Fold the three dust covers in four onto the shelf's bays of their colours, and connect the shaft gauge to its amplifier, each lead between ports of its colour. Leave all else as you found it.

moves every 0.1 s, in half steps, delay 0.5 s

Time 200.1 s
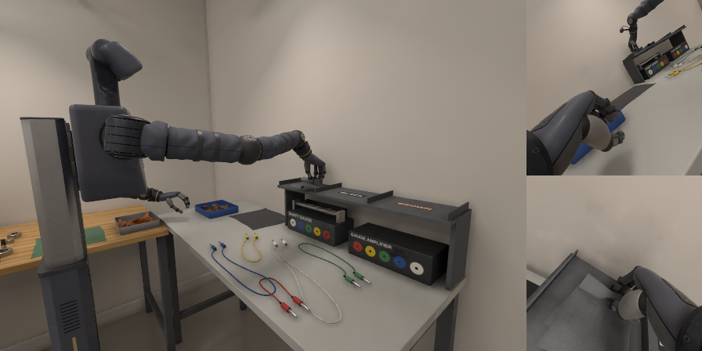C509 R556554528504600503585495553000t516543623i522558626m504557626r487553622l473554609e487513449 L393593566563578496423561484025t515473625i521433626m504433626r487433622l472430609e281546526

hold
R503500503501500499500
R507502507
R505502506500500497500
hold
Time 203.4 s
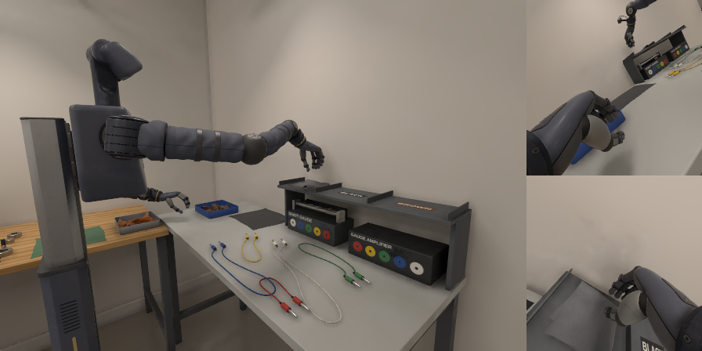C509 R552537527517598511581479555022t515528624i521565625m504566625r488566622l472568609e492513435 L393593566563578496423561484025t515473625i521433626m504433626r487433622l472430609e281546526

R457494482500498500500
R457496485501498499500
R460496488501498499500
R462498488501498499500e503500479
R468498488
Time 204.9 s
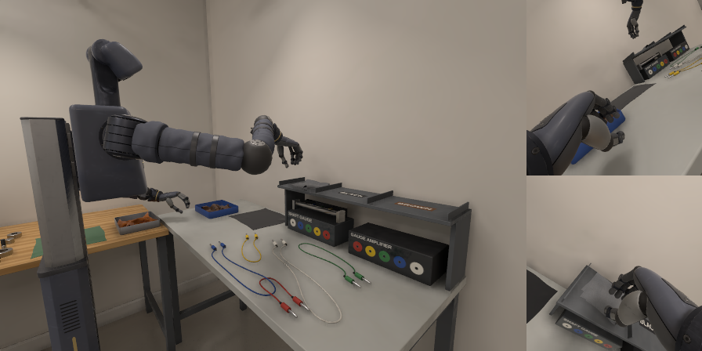C509 R528532518520597516577474558022t515528624i521565625m504566625r488566622l472568609e494517419 L393593566563578496423561484025t515473625i521433626m504433626r487433622l472430609e281546526

Le499468535
Le501470534
Le502472533
Le504472531
Le505472530
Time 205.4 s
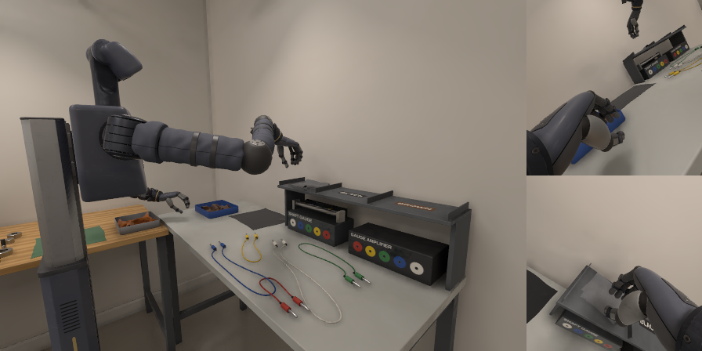C509 R528532518520597516577474558022t515528624i521565625m504566625r488566622l472568609e494517419 L393593566563578496423561484025t515473625i521433626m504433626r487433622l472430609e280539533

Le507472532
Le508472533
Le509472532
Le512472532
Le515470535
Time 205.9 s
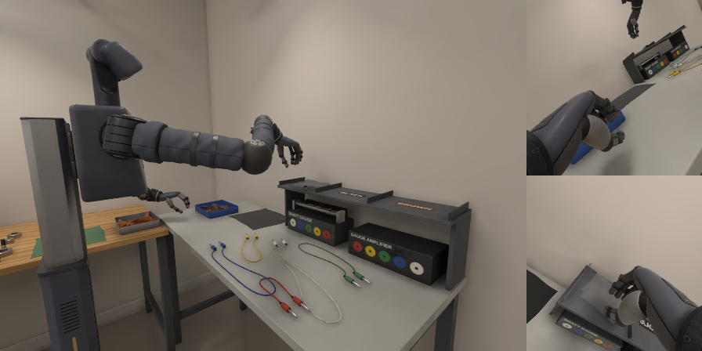C509 R528532518520597516577474558022t515528624i521565625m504566625r488566622l472568609e494517419 L393593566563578496423561484025t515473625i521433626m504433626r487433622l472430609e280531542

R494500500t500495500i500505500m500504500r500505500l501505500 L501498501t500503500i500497500m500496500r500496500l500497500e516468536
R474502504499500501500t500488500i500512500m500512500r500511500l501512500 L510490505498500507500t500510500i500490500m500489500r500489500l500490500e511476525
R451504511497500503500r500511500l500511500 L518484511499498514500e508484515
R435508515497500503500 L525478516499496517500
R432510517497500503500 L529478517500496518500
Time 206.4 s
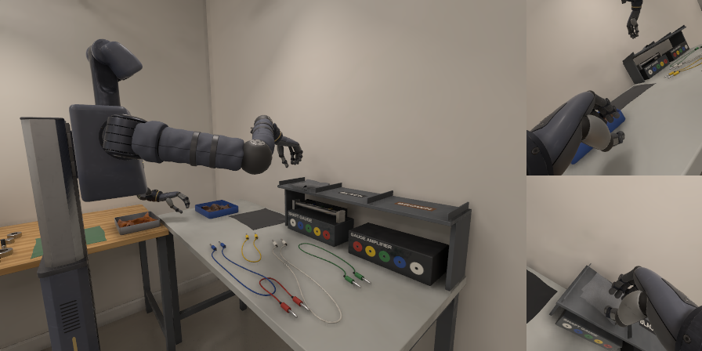C509 R528532518520597516577474558022t515528624i521565625m504566625r488566622l472568609e494517419 L393593566563578496423561484025t515473625i521433626m504433626r487433622l472430609e282525549

R434514519497500503500 L536476519500496518500
R437518519498500504500 L543474518499494520500
R439520519497500505500 L544474517499494523500
R444520518496500504500 L543476515499496523500
R451520517496500504500 L544482517500496521500
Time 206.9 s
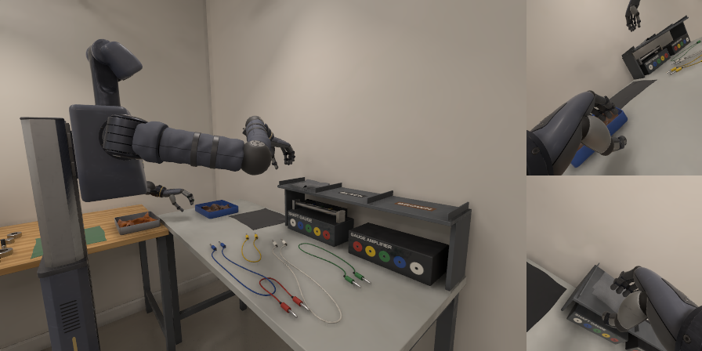C509 R516533521519597514577477559045t515517624i521577625m504578625r488578622l472580609e494518422 L397590569553585497416552482045t515483625i521423626m504423626r487422622l472421609e286519556

R459520517 L543488518500494518500e540530524
R468524521498500504500 L547492520502494517500e540558512
R476530524497498505500e493506522 L554496522500496516500e552574510
R483538526497498505500 L565498525501496513500
R487544530497498505500 L574498526501496510500
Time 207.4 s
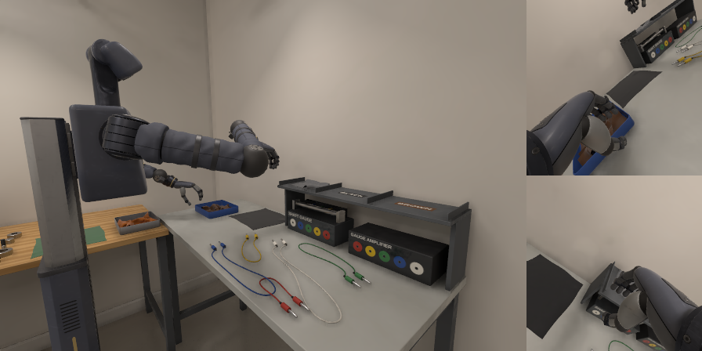C509 R500538525515598511578481559046t515516624i521577625m504578625r488578622l472580609e492521430 L408584573535594497409534477045t515483625i521423626m504422626r487422622l472421609e294521563

R490552531496498504500 L581498525501496510500
R490554531496496504500 L585498523502496511500
R491560529497496505500 L587498522504496510500
R496566528498498504500 L585498523502496509500
R499568525498498504500 L582498523501496510500
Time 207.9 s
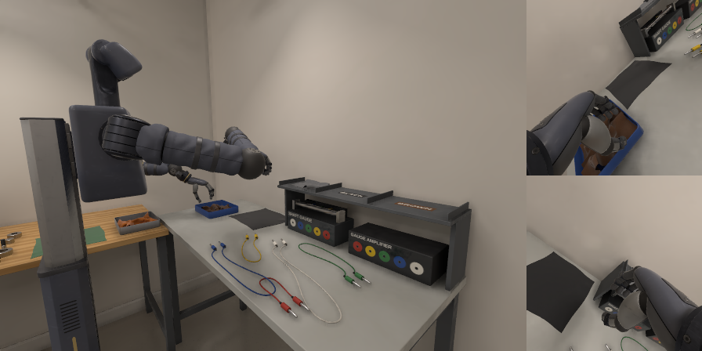C509 R493547532511599509578486560046t515516624i521577625m504578625r488578622l472580609e489524437 L423584580522598499406521473045t515483625i521423626m504422626r487422622l472421609e310539566

R501568526496498504500e485518516 L581494522501496510500
R506564524496498504500 L577494520502496509500
R510560520498498504500 L570496521502496509500
R513556515498498504500 L561502521502496509500
R519554512 L555508520
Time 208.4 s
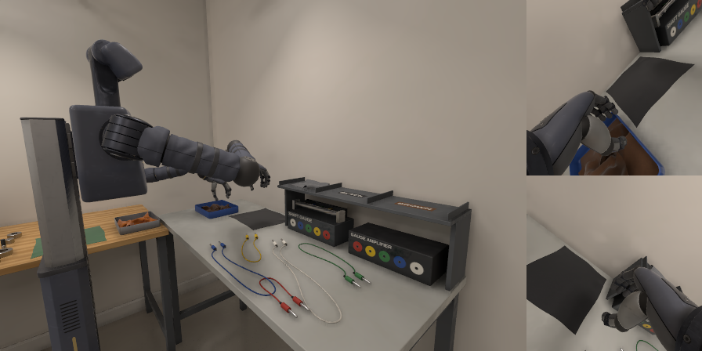C509 R491564540507600505577491563046t515516624i521577625m504578625r488578622l472580609e485531443 L445584586511599500405511470045t515483625i521423626m504422626r487422622l472421609e338551569

R523552517499500501500 L553518520500498503500
R526552520499500501500 L548528521
R527550524499500501500 L546536521501498501500
R530552524499500501500 L543544518501498501500
R531548526500500503500 L540542515
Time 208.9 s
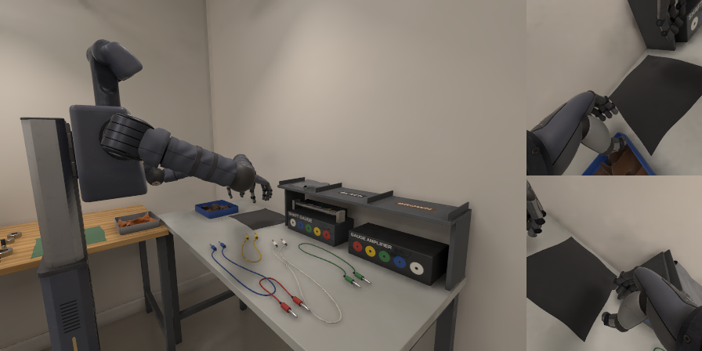C509 R494580545503600502576496564046t515516624i521577625m504578625r488578622l472580609e480536447 L463584592503600501406504467045t515483625i521423626m504422626r487422622l472421609e361550568

R534544523 L535540512499500501500
R534542523499500501500 L532538509500498503500
R533542525e464482556 L531540510
R523526517 L521528508
R512508508 L508512503500500500500
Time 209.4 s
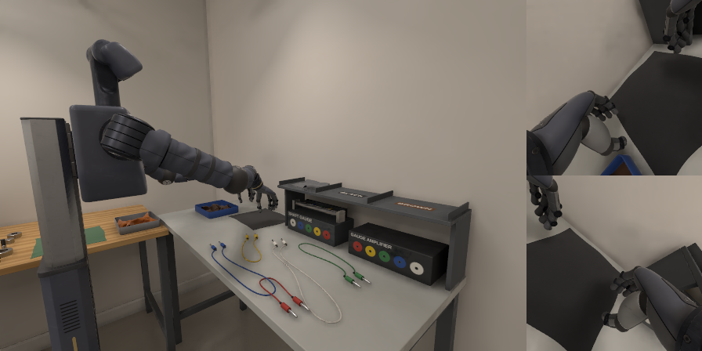C509 R502594551500600500576499565046t515516624i521577625m504578625r488578622l472580609e474538455 L475594597501600500406501466045t515483625i521423626m504422626r487422622l472421609e376549564

hold
hold
L499498499
hold
R500502500 L500502500
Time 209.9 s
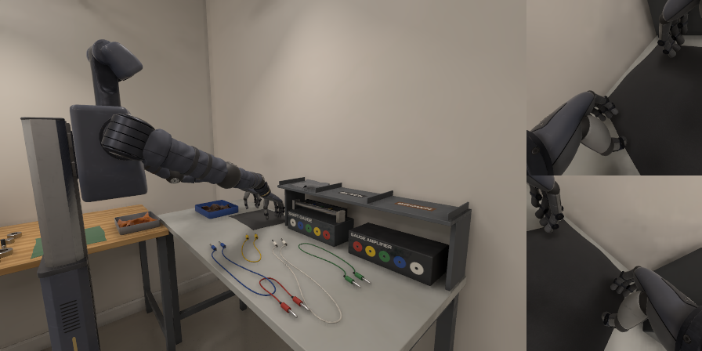C509 R509603556500600499576501565046t515516624i521577625m504578625r488578622l472580609e467535465 L482602599499600500406499466045t515483625i521423626m504422626r487422622l472421609e386547560

R499506499 L500508500
R497510497 L499512499
R499514499e497496505 L499516499
R500516500e495494507 L500518500
R500516500 L500518500
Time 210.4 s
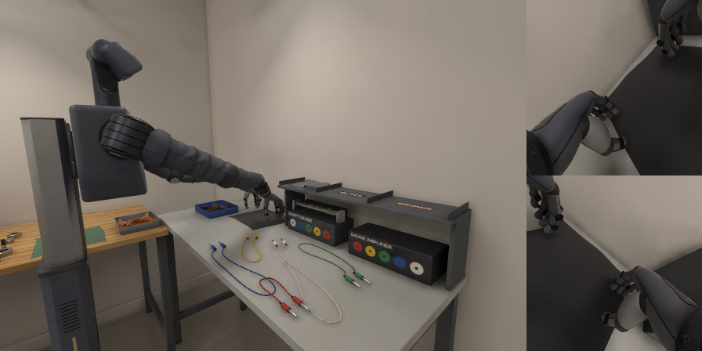C509 R509603556500600500576500565046t515516624i521577625m504578625r488578622l472580609e467535465 L482602599500600500406500466045t515483625i521423626m504422626r487422622l472421609e386547560

R497518500 L500516500
R497516500 L500514500
R500512500 L500510500
L499508499
Lm501500500
